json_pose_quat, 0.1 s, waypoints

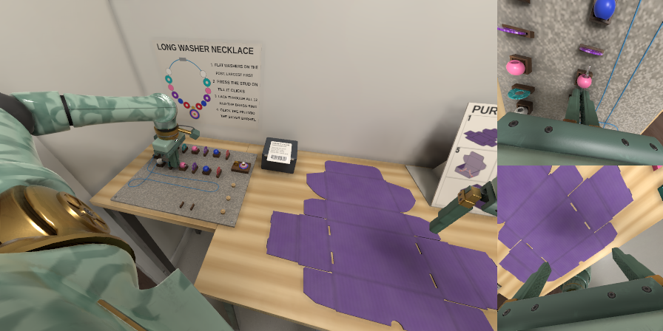R 467 -162 176, 0 0 -100, 0 -100 0, 110. L 368 562 26, -5 10 -99, -91 -43 0, 4. Base. Head 38 42. Camera 147 52 453, 58 46 -67, 62 -79 0
{"right": {"position": [0.467, -0.162, 0.176], "rotation": [0.000, 1.000, 0.000, 0.000], "gripper": 0.110}, "left": {"position": [0.368, 0.562, 0.026], "rotation": [0.028, -0.843, 0.535, 0.046], "gripper": 0.004}, "base": [0.000, 0.000, 0.000], "head": [0.665, 0.734]}

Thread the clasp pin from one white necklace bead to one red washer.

{"right": {"position": [0.467, -0.162, 0.175]}, "left": {"position": [0.373, 0.553, 0.030], "rotation": [0.060, -0.838, 0.533, 0.098], "gripper": 0.031}, "base": [0.000, 0.000, -0.001], "head": [0.653, 0.738]}
